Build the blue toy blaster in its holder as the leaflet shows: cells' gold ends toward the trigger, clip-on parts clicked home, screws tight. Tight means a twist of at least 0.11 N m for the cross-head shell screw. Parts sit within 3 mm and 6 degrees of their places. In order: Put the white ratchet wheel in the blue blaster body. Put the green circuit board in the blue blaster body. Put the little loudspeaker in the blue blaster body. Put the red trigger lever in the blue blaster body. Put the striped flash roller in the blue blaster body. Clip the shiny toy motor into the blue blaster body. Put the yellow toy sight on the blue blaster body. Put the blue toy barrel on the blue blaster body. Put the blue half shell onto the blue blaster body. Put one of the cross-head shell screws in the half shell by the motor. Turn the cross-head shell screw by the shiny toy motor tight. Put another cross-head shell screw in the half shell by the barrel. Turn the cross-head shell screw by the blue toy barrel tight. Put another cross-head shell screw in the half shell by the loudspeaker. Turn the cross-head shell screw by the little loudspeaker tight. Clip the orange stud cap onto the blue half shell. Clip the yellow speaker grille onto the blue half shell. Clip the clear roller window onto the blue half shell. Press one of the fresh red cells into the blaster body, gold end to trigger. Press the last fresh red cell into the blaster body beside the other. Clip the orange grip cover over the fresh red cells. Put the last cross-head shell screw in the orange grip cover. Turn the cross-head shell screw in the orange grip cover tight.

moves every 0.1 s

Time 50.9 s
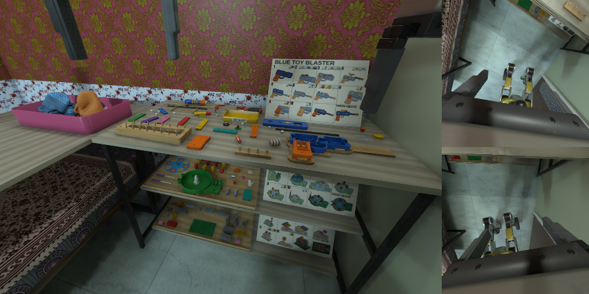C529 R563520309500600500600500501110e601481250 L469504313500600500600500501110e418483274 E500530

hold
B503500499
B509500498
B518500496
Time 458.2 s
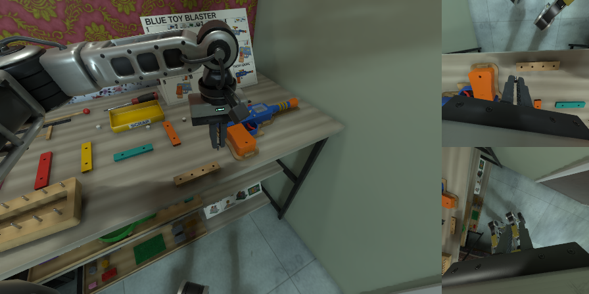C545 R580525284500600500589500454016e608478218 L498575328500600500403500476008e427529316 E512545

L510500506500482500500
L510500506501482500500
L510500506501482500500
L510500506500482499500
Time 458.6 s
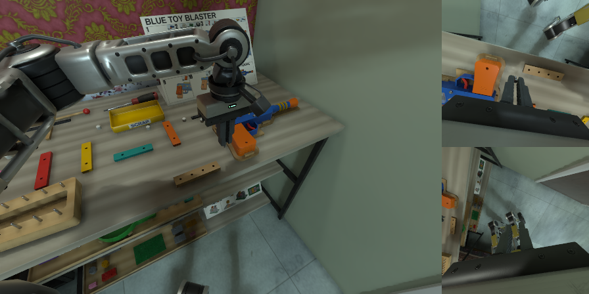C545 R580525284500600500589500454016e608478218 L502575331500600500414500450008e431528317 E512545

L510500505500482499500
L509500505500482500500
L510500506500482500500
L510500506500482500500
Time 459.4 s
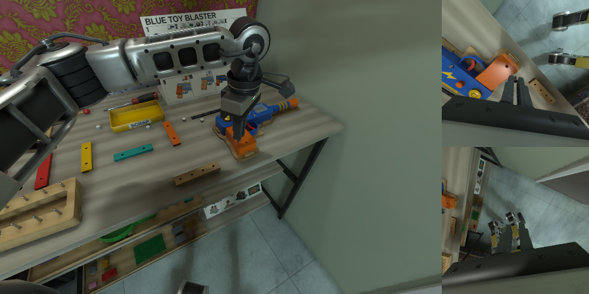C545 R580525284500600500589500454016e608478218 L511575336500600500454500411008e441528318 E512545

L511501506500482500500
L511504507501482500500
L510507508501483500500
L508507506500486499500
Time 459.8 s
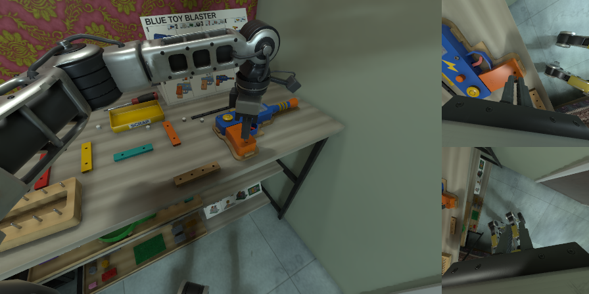C545 R580525284500600500589500454016e608478218 L516577339500600500479500402008e447529318 E512545

L505505503500491499500
L502503501500496500500
hold
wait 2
L500500499
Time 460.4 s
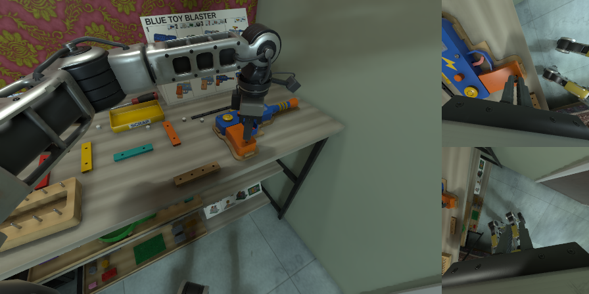C545 R580525284500600500589500454016e608478218 L516578340500600500485500401008e448529318 E512545

hold
L500501499
L500502499
hold
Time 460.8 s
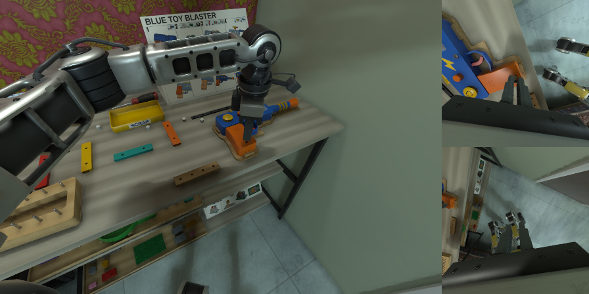C545 R580525284500600500589500454016e608478218 L517579339500600500484500401008e448530318 E512545

hold
hold
L500501500
hold
L500502500
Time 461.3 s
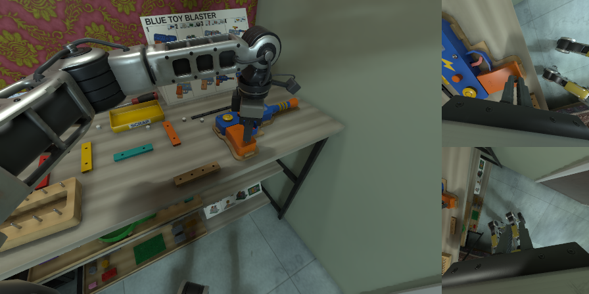C545 R580525284500600500589500454016e608478218 L517579339500600500484500401008e448530318 E512545

L500503500
L499503500
L499503500
L500502500
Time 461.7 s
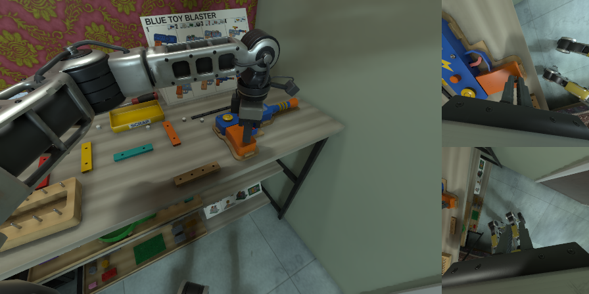C545 R580525284500600500589500454016e608478218 L516580339500600500484500401008e447530318 E512545

hold
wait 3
L500501500
L500502500
L500503500
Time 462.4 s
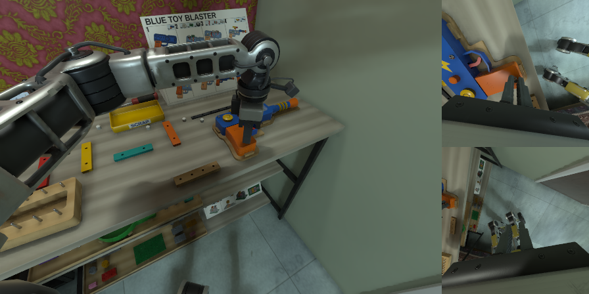C545 R580525284500600500589500454016e608478218 L516581339500600500484500401008e448531318 E512545

L500503500
L500503500
L500502500
L500502499
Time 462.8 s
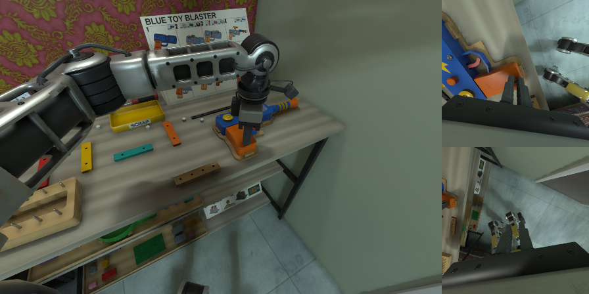C545 R580525284500600500589500454016e608478218 L516582339500600500484500401008e448531318 E512545

L500503499
hold
L499502499
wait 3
L499502499499522500500
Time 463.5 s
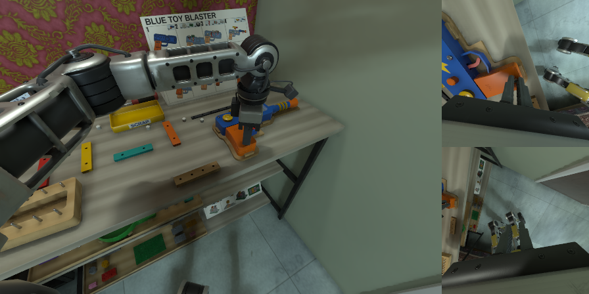C545 R580525284500600500589500454016e608478218 L516582339500600500480501402008e447532318 E512545

L499502499499544501500
L499502500500552501500
L499502500500553500500
L499502500500553500500
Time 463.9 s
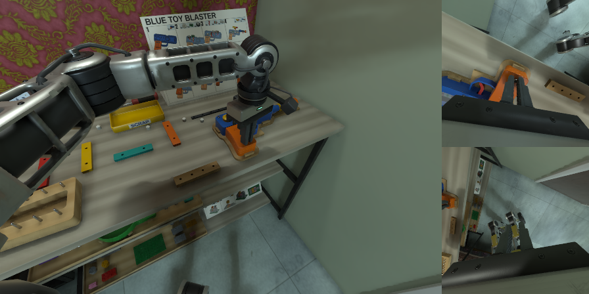C545 R580525284500600500589500454016e608478218 L516583339501600500417501444008e447531318 E512545

L499502500500553501500
L499502500500553501500
L499502500500553500500
L499502500500553500500
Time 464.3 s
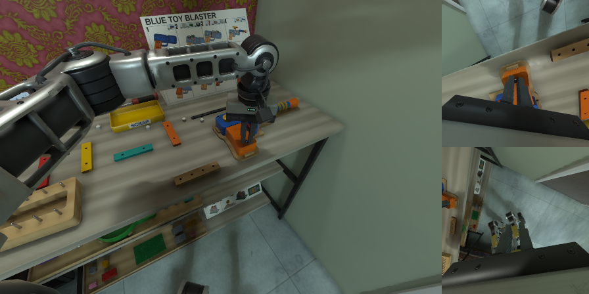C545 R580525284500600500589500454016e608478218 L517583339501600500402501520008e447531318 E512545

L499502500500553501500
L499502500500553501500
L499502500500554500500
L499502500500554500500
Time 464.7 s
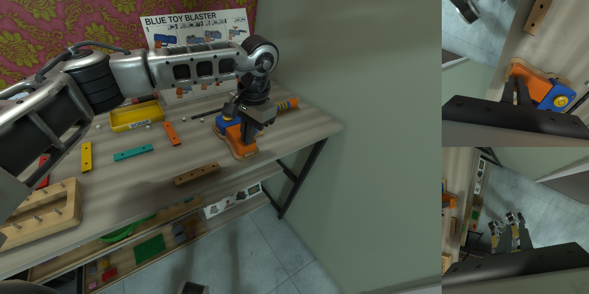C545 R580525284500600500589500454016e608478218 L517583339501600500446500584008e447530318 E512545

L499502500500553501500
L499502500500553501500
L499502500500553500500
L499502500500553500500
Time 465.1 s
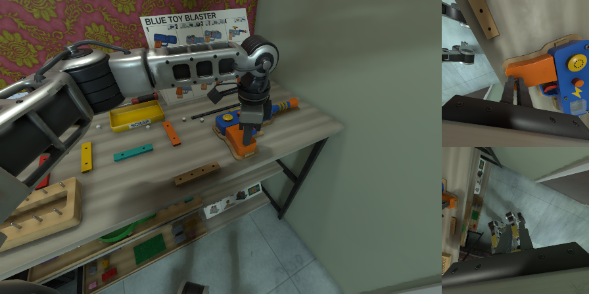C545 R580525284500600500589500454016e608478218 L517583339501600500523499597008e447530318 E512545

L499502500500553501500
L499502500500553501500
L499502500500553501500
L499502500500553500500
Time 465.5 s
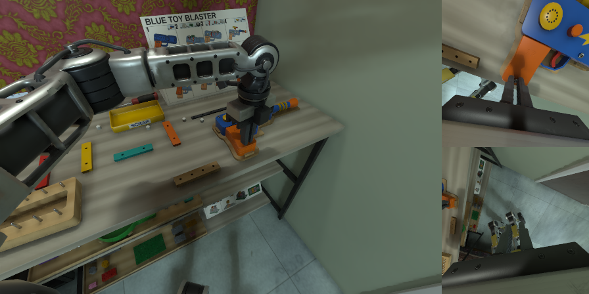C545 R580525284500600500589500454016e608478218 L516583339500600501585499552008e447530318 E512545

L499502500500553500500
L499502500500553501500
L499502500500553501500
L499502500500553501500
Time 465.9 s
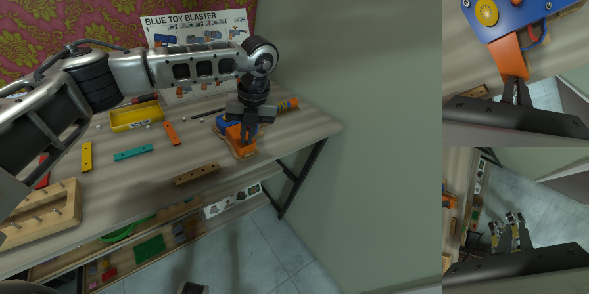C545 R580525284500600500589500454016e608478218 L516583339501600500597500475008e447530318 E512545

L500502500500553501500
L500502500500553501500
L499502500499550500500
L499502499499531500500
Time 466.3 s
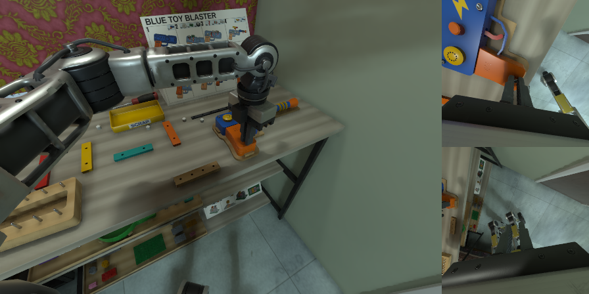C545 R580525284500600500589500454016e608478218 L516583339501600500555499417008e447530318 E512545

L499502499500511501500
hold
hold
L500502500500500500507
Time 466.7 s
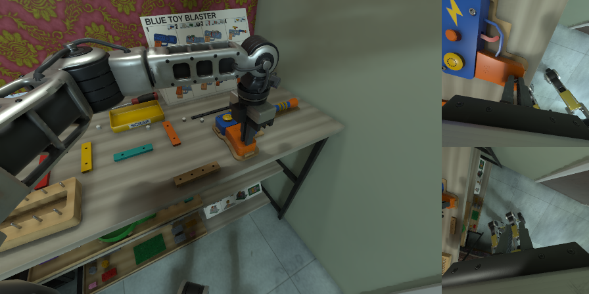C545 R580525284500600500589500454016e608478218 L516583339500600500552500414008e447530318 E512545

hold
hold
hold
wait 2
L500500500500488500500
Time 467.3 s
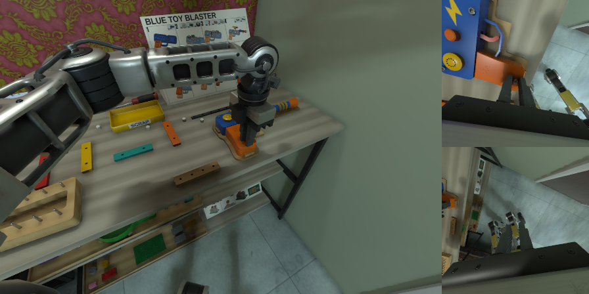C545 R580525284500600500589500454016e608478218 L516583339500600500554500416015e447530318 E512545

L499500499500467500500
L500500499500453500500
L500500500500449500500
L500500500500448500500
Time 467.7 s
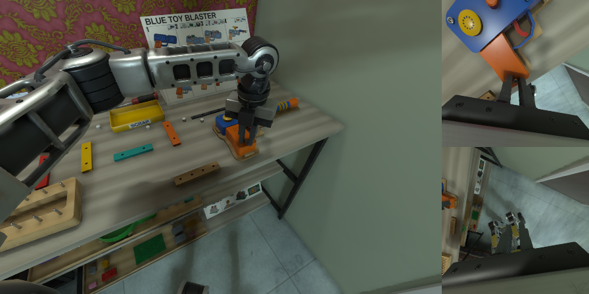C545 R580525284500600500589500454016e608478218 L516583339500600500595500470015e447530318 E512545

L500500500500447500500
L500500500500447500500
L500500500500448500500
L500500500500448499500
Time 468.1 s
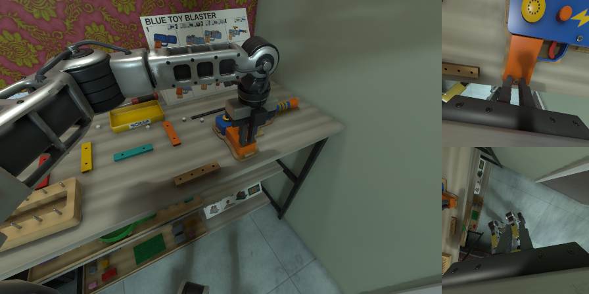C545 R580525284500600500589500454016e608478218 L516583339500600500588500547015e448530318 E512545

L500500500500447499500
L500500500500447500500
L500500500500448500500
L500500501500448500500
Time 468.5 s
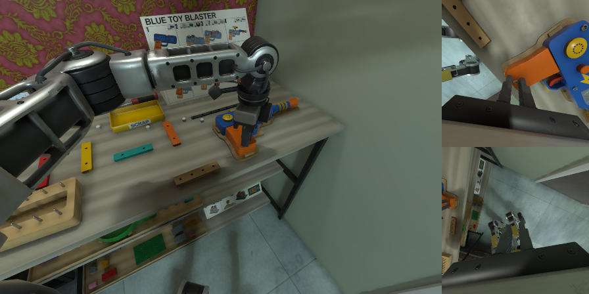C545 R580525284500600500589500454016e608478218 L516583339500600500527500596015e447531318 E512545

L499500501500448500500
L500500500500448500500
L500500500500447500500
L500500500500447500500e499497500
